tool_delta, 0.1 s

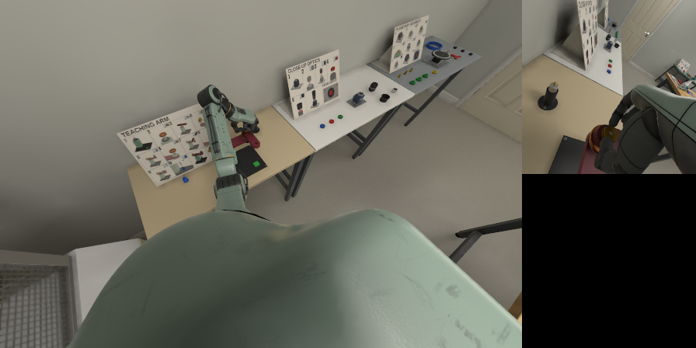R -75 641 613, 0 100 1, 95 0 31, 12, tips 24 36 129, 23 79 131, 8 54 76, -14 51 68. Base. Head -34 60. Camera 830, 0 87 50, 100 0 0

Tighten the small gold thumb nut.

R499499501500499499502t500498500i500501500m500500500r500500500 B500500500 E501500
